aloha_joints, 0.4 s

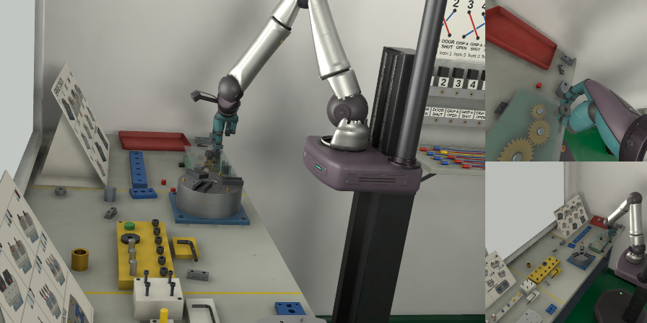R joints 39 29 13 121 108 -43 -48, 360 -275 69, 0 0 -100, -17 -98 0, 20, tips 16 30 124, 24 62 125, 8 67 125, -10 43 56, -22 42 51. Torso joints 705. Base. Camera 806 1627 631, -26 -92 -30, -97 23 11
[0.678, 0.501, 0.219, 2.120, 1.884, -0.757, -0.831, 0.21, 0.016, 0.030, 0.124, 0.024, 0.062, 0.125, 0.008, 0.067, 0.125, -0.010, 0.043, 0.056, -0.022, 0.042, 0.051, 0.705, 0.000, 0.000, 0.000]

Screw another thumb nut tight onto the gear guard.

[0.669, 0.515, 0.223, 2.096, 1.948, -0.815, -0.814, 0.00, 0.025, 0.057, 0.112, 0.021, 0.052, 0.120, 0.006, 0.049, 0.117, -0.011, 0.043, 0.056, -0.021, 0.042, 0.050, 0.705, 0.000, 0.000, 0.000]
